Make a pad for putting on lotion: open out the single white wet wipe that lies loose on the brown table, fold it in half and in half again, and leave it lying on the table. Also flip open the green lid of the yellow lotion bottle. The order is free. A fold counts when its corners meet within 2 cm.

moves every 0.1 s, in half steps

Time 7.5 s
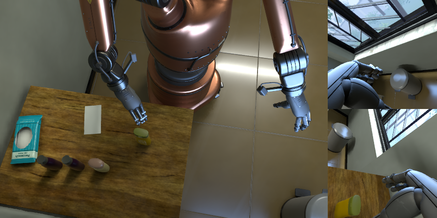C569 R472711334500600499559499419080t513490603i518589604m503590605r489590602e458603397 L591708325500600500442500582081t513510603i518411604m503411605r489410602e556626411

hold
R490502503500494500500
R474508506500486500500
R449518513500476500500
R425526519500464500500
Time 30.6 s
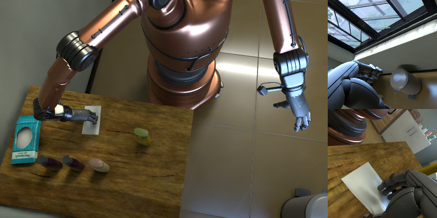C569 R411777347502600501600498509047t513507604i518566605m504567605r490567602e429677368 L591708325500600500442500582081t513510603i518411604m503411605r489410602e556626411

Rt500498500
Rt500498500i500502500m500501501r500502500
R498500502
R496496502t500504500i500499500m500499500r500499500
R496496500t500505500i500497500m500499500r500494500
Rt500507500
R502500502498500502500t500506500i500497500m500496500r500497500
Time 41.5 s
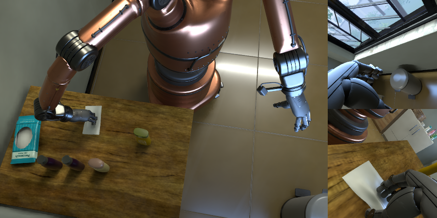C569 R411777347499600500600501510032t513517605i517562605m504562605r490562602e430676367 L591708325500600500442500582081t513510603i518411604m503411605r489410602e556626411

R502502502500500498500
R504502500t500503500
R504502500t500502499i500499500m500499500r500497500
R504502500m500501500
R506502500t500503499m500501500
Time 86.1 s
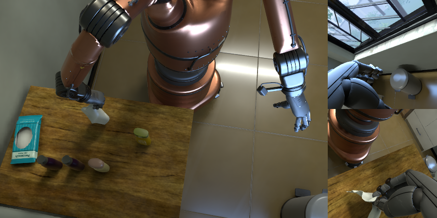C569 R425746354463593500592536512000t514538603i519546605m504545604r490542602e461633360 L591708325500600500442500582081t513510603i518411604m503411605r489410602e556625410

R470484496505474492500
R458482493505466490500
R448486492507466490500
R444494492509470493500
R443498490508472495500
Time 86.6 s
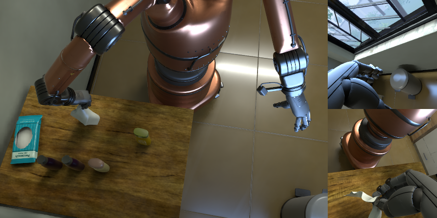C569 R412743352472596496587527542000t514538602i519546605m504545604r490542602e456639358 L591708325500600500442500582081t513510603i518411604m503411605r489410602e556625410

R441500490508474495500
R444502492508476497500
R456506493506478498500
R480512495504484504500e507526488
R504518500501490512500e529512482
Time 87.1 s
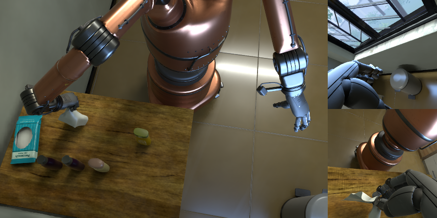C569 R402745350473596496577524559000t514538602i519546605m504545604r490542602e452649356 L591708325500600500442500582081t513510603i518411604m503411605r489410602e556625410

R522522503499492516500
R532522504499494518500
R536524504499498520500
R536526504497500520500
R536526506497500520500
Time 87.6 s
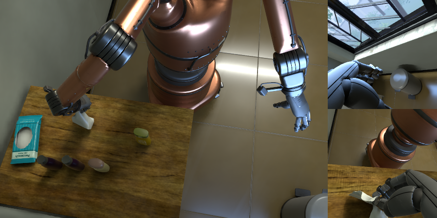C569 R410751351457590493570538561000t514539602i519546605m504545604r490542602e463648352 L591708325500600500442500582081t513510603i518411604m503411605r489410602e556625410

R538526507499500520500
R538524505499500520500
R536524504497500518500
R532522506495502516500
R530522506495502516500
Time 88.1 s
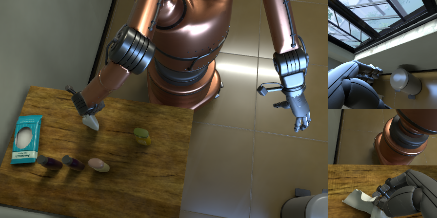C569 R418757352443582492563550559000t514539602i519546605m504545604r490542602e475648349 L591708325500600500442500582081t513510603i518411604m503411605r489410602e556625410

R530520506497502516500
R528520504497502514500
R522516503495502510500
R514510503498502506500
R506504502
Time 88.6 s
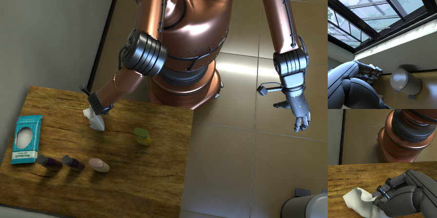C569 R424762353434575490558559556000t514539602i519546605m504545604r490542602e483651348 L591708325500600500442500582081t513510603i518411604m503411605r489410602e556625410

R502500500
hold
hold
R494490500500500494500
R488476499501500486500
R480460497504500476500
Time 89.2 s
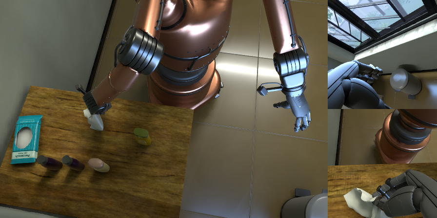C569 R424760353438578491561556557000t514539602i519546605m504545604r490542602e481649349 L591708325500600500442500582081t513510603i518411604m503411605r489410602e556625410

R472450496504500468500
R464446496504500464500
R458446495504500466500
R453452491506500470500
R447460488506500474500
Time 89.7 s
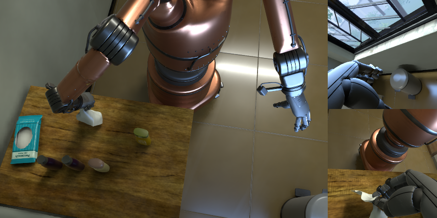C569 R413745351466594495575530559000t514539602i519546605m504545604r490542602e465643353 L591708325500600500442500582081t513510603i518411604m503411605r489410602e556625410

R441472488503500480500
R437484486501502486500
R433494483501500492500
R431500483500500496500
R435502484
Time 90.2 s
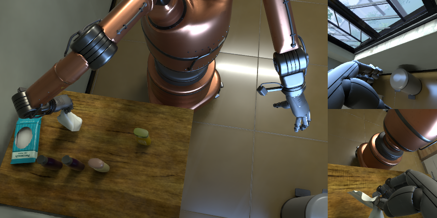C569 R397742347475597497578522559000t514539602i519546605m504545604r490542602e449654356 L591708325500600500442500582081t513510603i518411604m503411605r489410602e556625410

R443504484
R467510490498500502500
R490516495498500506500
R508520501497502510500
R518520503497504512500
